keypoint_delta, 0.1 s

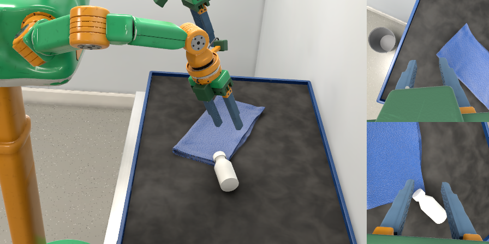R 129 686 959, 40 92 6, 77 -29 -57, 44. L 94 628 1244, 38 93 -1, 41 -18 -90, 36. Camera 787, 3 58 81, 100 -5 0

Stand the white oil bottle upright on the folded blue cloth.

R501497497482509481502500489 L500500500
